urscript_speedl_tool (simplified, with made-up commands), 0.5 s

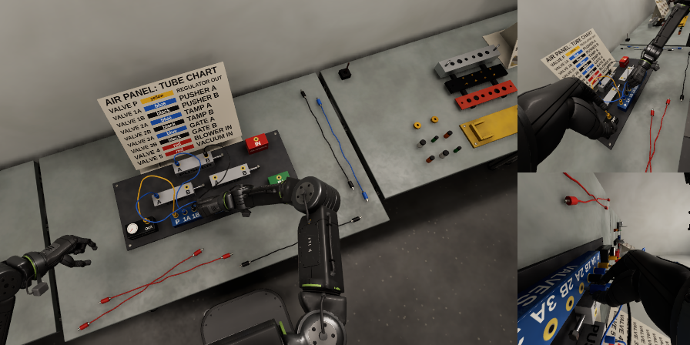R -210 1144 301, -51 73 46, -76 -13 -63, 4, tips 12 27 105, 13 50 106, 5 38 54, -9 36 49, -18 35 44. L -446 886 99, 41 91 -11, -26 0 -96, 14, tips 12 -21 105, 13 -58 105, 6 -37 63, -9 -34 56, -18 -33 50. Base. Camera 1220, -1 94 35, 100 1 0

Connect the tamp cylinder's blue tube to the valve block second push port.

right: speedl(in_tool([0.008, -0.001, 0.010, 0.00, 0.00, 0.00]), a=5)
right: rq_move(255)
right: set_thumb([0.000, 0.000, 0.000])
right: set_index([0.000, 0.000, 0.000])
right: set_middle([0.000, 0.000, 0.000])
right: set_ring([0.000, 0.000, 0.000])
right: set_little([0.000, 0.000, 0.000])
left: speedl(in_tool([0.000, 0.000, 0.000, 0.00, 0.00, 0.00]), a=5)
left: rq_move(210)
left: set_thumb([0.000, 0.000, 0.000])
left: set_index([0.000, 0.000, 0.000])
left: set_middle([0.000, 0.000, 0.000])
left: set_ring([0.000, 0.000, 0.000])
left: set_little([0.000, 0.000, 0.000])
set_base([0.000, 0.000, 0.000])
